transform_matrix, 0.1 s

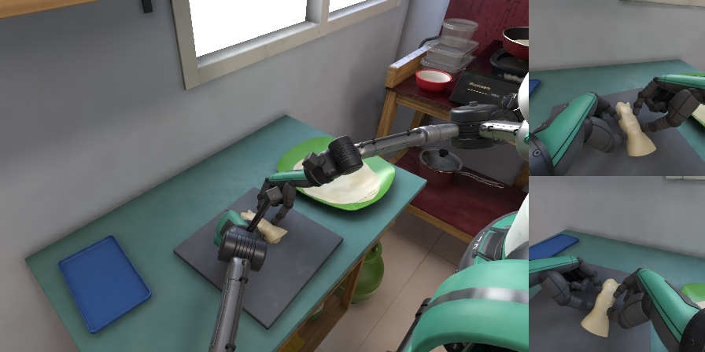R 503 7 40, -2 54 -84, 100 2 -1, 10, tips 15 29 124, 16 65 125, 7 43 73, -10 40 65, -21 39 58. L 502 59 31, 0 -61 -79, -100 -1 1, 12, tips 15 -28 124, 16 -68 125, 6 -43 72, -10 -41 64, -22 -39 58. Base. Camera 150 411 611, 51 -57 -65, -74 -67 0
right matrix: -0.007 1.000 -0.018 0.503 0.839 0.015 0.544 0.007 0.544 -0.011 -0.839 0.040; gripper: 0.010; thumb: 0.015 0.029 0.124; index: 0.016 0.065 0.125; middle: 0.007 0.043 0.073; ring: -0.010 0.040 0.065; little: -0.021 0.039 0.058
left matrix: 0.018 -1.000 -0.004 0.502 -0.789 -0.012 -0.615 0.059 0.615 0.014 -0.789 0.031; gripper: 0.012; thumb: 0.015 -0.028 0.124; index: 0.016 -0.068 0.125; middle: 0.006 -0.043 0.072; ring: -0.010 -0.041 0.064; little: -0.022 -0.039 0.058
base: 0.000 0.000 0.000

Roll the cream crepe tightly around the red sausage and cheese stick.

right matrix: -0.007 1.000 -0.018 0.503 0.839 0.016 0.544 0.008 0.544 -0.011 -0.839 0.039; gripper: 0.011
left matrix: 0.017 -1.000 -0.004 0.503 -0.789 -0.012 -0.615 0.060 0.615 0.013 -0.789 0.030; little: -0.021 -0.039 0.058
